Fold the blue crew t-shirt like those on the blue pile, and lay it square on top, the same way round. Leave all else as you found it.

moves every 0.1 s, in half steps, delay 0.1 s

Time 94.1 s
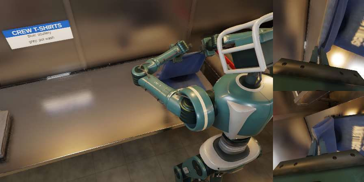C546 R600708541484579559522561424008e683653496 L549710526485579559520561423007e501673445

R507506482 L505504483
R506506479498500500500 L506508479
R507508474 L505510475
R509508472 L505510473e490496492
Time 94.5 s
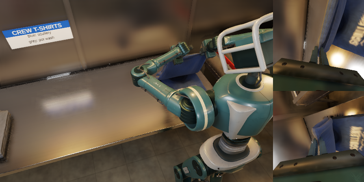C546 R601709538484579559522561424008e684653496 L550710523485579559520561423007e500673444

R509508470500500498500 L507508470e490496492
R507508470 L507508470498500500500
R505510473 L507512470
R505512475 L507512472
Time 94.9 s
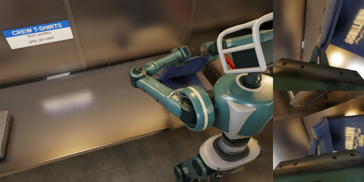C546 R602711532484580558522560423008e685653496 L552713517485580559520561423007e499674443

R507514474 L507512474
R507516472 L507512474
R507516472498500500500e504500499 L507514474
R507516474 L507516474498500498500
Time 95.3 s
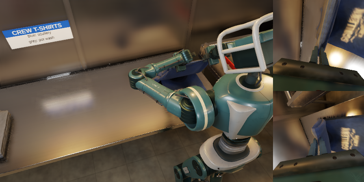C546 R604714526484580558522560423008e686655496 L553715511485580558520560423007e497675441

R508516476 L507516474
R508518476 L507516474
R507516474 L506514477
R507514474 L506516477
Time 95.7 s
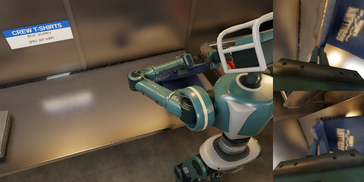C546 R605718521484580558522560423008e687656495 L555719506486581558520559422007e497677440

R507514474500500498500 L506518477
R507516474 L506518477
R505518475 L506518477
R504518477498500500500 L507520474
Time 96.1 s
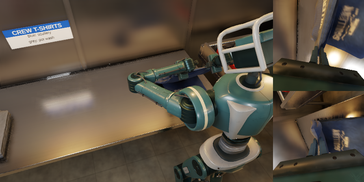C546 R607721515485580558522560423008e687658496 L556722501486580558520559422007e496679439

R504520479 L508520476498498500500
R507522480 L506518479
R506522479 L508520478
R506522479 L508524478
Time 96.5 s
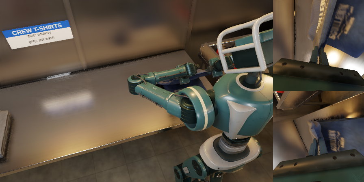C546 R608725511484581557522559422008e687660496 L558726496485581557521559422007e496682439

R504522479e491504504 L506526479
R504522479498498498500e494506503 L504524479
R504522479e496512503 L504526479498500498500
R506524479 L503522481
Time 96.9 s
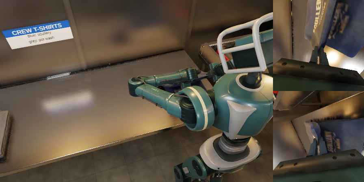C546 R609730506484581556523558422008e685662497 L559732491485581557521559422007e496685438

R505524483 L505520483
R505522485 L505520485
R504518489 L504516489
R504512491 L503512493
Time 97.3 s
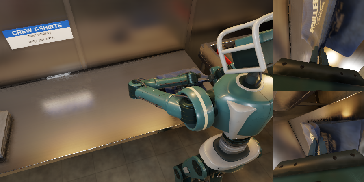C546 R610735503484581556523558422008e684666497 L560736488486581556521558421007e496688437

R503506495 L501506496
L500502498
hold
hold
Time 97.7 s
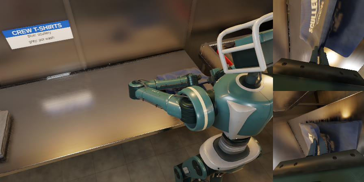C546 R610737501484581556523558422008e684667497 L560738487486581556521558421007e497689436

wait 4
R499502496 L499502496
R501504492 L501504492
R502506487 L502508487
R501508486 L501508484
R503512483 L501510482
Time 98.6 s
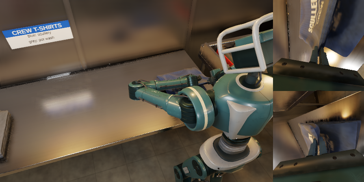C546 R610737500484581556523558422008e684668497 L560739485486582556521558421007e496690436

R503514483500502500500 L503512481500502500500
R503514481 L503516481
R503514481 L503516483
R503514481 L503516483e502504500
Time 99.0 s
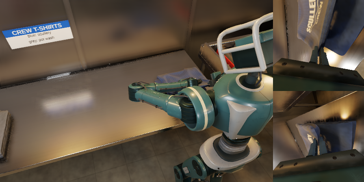C546 R611740496485581556522558422008e682671498 L561741482486581556520558421007e496692435

R503516481 L503516483
R503516481 L503516483
R505516481 L503516483
R505516483 L503516483
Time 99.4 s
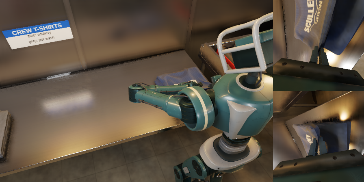C546 R612744493485581556522558422008e680674498 L561745478486581556520558421007e496693434

R503518483e484512501 L505514483
R503518483 L505516483
R503518483 L505518483
R503518483 L503518485
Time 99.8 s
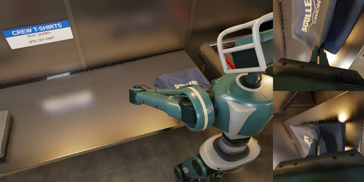C546 R612747489485581556522558422008e678677499 L562748475486581556520558421007e497696433

R505518483500502498500 L503518485
R505518485 L503520485
R505518485 L503520485500502500500
R504518487 L502520487
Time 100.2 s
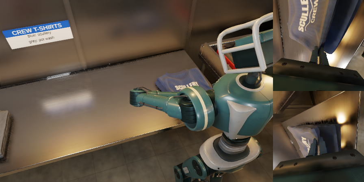C546 R613751485486581556522558421008e675682498 L563752471486581556520558421007e498699432

R504520487 L502522487
R504520487 L502522487
R504520487 L502520487
R504520489e486506501 L502518489
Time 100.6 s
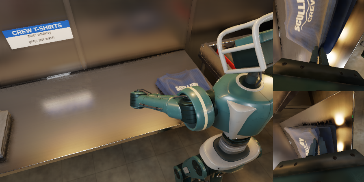C546 R614755483486581556522558421008e674686498 L564757469487581557519558421007e498702431

R502518491e476496504 L502518491
R501514494e479494506 L503514493
R501510494e485496505 L501512494
Re492496503 L501506496
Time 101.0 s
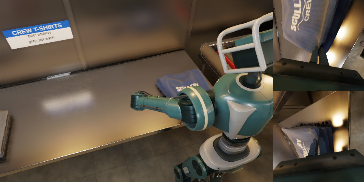C546 R614759481486581556522558422008e670686498 L564760467487581557519558421007e499704430

hold
hold
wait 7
R500502500498500500506 L500500500500500500507
hold
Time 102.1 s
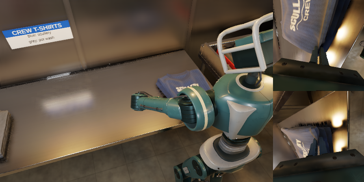C546 R614760480486581556522558421008e669686498 L564761466487581557519558421007e499704429

R500502500500500500511 L500502500500500500510
hold
R500500498500500500507 L498500500500500500507
R502496498 L500496500498500500500
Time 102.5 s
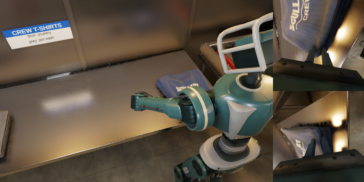C546 R614760480486582556522558421022e670686498 L564761466487581557519558421022e499704429

R502494498498500500504 L500494498496500499504
R502490498494500499500 L501492496493500497500
R501488494491500498503 L501488492493500497503
R502484491489500496500 L502484489489500498500
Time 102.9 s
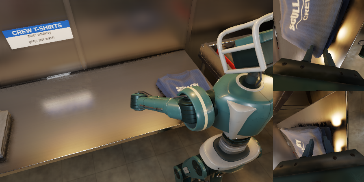C546 R615759480486583554522556420033e670685499 L564760466487583554520556419033e498703429

R504480489485500497500 L504480487485500497500
R506476487481500495500e515464503 L506478487481500495500
R504472487479500494504 L503474485479500494504
R502468489479500494500 L502470487477500494500e492472510
